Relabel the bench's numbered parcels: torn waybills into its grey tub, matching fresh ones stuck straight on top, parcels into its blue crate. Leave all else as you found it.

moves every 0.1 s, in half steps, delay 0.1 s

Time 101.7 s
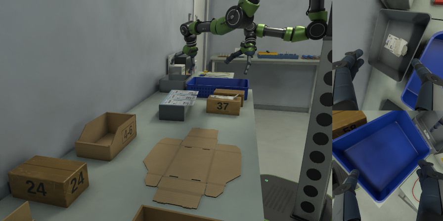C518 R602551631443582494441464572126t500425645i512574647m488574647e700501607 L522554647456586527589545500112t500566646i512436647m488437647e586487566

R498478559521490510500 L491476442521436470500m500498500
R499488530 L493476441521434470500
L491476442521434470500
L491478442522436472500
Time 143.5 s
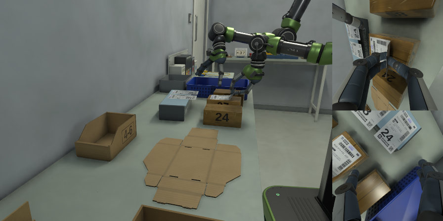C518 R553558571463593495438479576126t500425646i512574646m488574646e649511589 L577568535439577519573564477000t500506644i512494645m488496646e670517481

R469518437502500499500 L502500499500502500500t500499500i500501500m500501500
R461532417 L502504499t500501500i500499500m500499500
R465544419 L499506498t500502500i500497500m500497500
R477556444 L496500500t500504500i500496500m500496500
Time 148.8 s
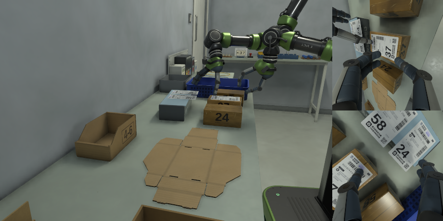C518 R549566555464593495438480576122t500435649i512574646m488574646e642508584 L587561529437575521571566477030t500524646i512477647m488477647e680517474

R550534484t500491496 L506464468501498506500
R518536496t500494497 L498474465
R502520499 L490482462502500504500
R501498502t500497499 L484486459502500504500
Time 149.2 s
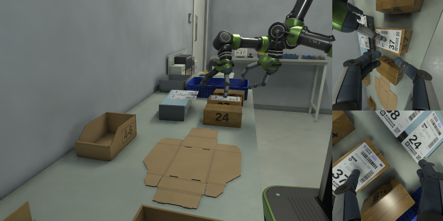C518 R557568552463593495438479576126t500427646i512574646m488574646e651511584 L588554524434572521569569478030t500524646i512477647m488477647e684516472

R508478498 L486486458
R542474486t500497499 L489486463
R574480474t500499500 L497488472499500503500
R574512479 L501492484
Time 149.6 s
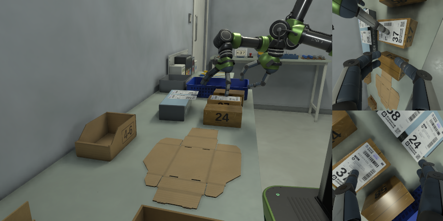C518 R560566551464593496438479576126t500424645i512574646m488574646e652512584 L585552517434572522568570478030t500524646i512477647m488477647e687515472

R544534490t500501500
R514536497
R502520499
R500490500
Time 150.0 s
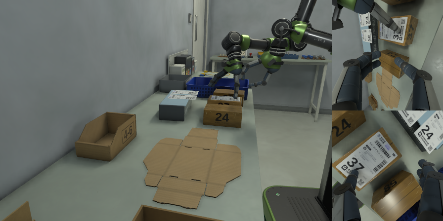C518 R567569548463593495438480576126t500424645i512574646m488574646e660514585 L585552516433571521567570478030t500524646i512477647m488477647e688515473

R502462504t500502501
R504436513
R511422526
R518430545t500499500
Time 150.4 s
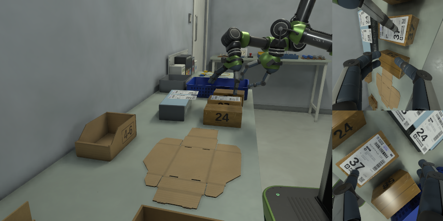C518 R567563549463593496438479576126t500425645i512574646m488574646e661514585 L585552516433571521568570478030t500524646i512477647m488477647e688515473

R520442555t500499500
R515466544
R508484525
hold
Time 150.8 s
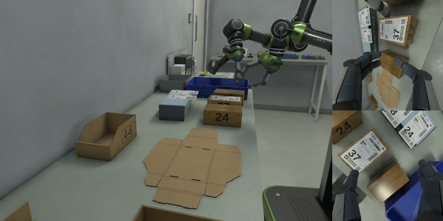C518 R570554557463593496438479576126t500424645i512574646m488574646e663515587 L585552516433571521568570478030t500524646i512477647m488477647e688515473

hold
R502498499
hold
hold
hold
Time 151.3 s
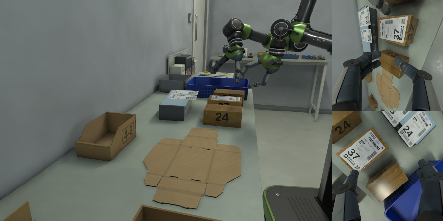C518 R570554558463593496438479576126t500424645i512574646m488574646e663515587 L585552516433571521568570478030t500524646i512477647m488477647e688515473

L503498501
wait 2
R503498505498508501500 L491500504t500508500i500492500m500492500
R504498512496514502500 L477502511501498497500t500516500i500484500m500484500
R504500522494528501500 L451506522499496494500m500485500
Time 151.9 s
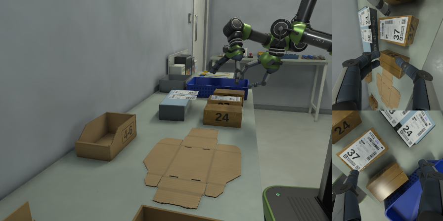C518 R570554558463593496440479577126t500424645i512574646m488574646e663515587 L584552516433571521568570478037t500528646i512474647m488474647e687515473

R506500530491538500500 L425508533497494490500
R508500543487552500500 L399512543498494487500
R508500552484562499500 L378514551497492486500
R509500558482570500500 L367514556497492486500
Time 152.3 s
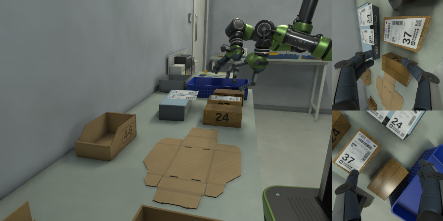C518 R571554563462593500459484590126t500424645i512574646m488574646e668516589 L571554522437575519572566479061t500540646i512462647m488462647e674517479

R509498560480574501500 L364514558497492486500
R511498559480574501500 L371512555497492484500
R510498557482572500500 L382510549496492482500
R510498553485564501500 L403508539496494482500
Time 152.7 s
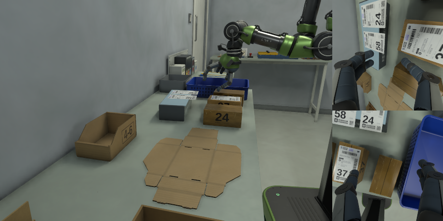C518 R572554574464593505501495600126t500424645i512574646m488574646e676517590 L548557531443581514579559482061t500540646i512462647m488461647e648514491

R509500545487554500500 L424506531497496484500
R507498532491540500500 L448504521496498488500
R504498522494528501500 L467500514
R504498512498516501500 L483500506499498498500
